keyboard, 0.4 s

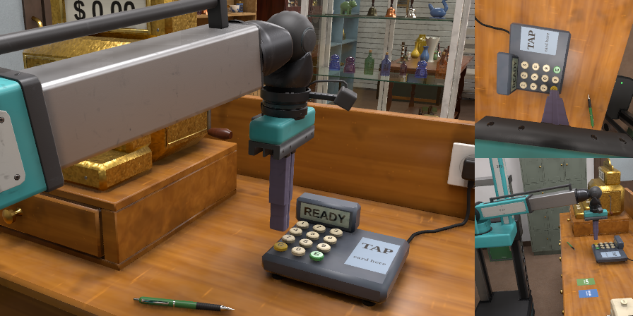R 69 324 705, 0 100 0, -48 0 -88, 0. Camera 413, 0 30 95, 100 -2 0

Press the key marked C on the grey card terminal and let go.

> d1 f8 s1
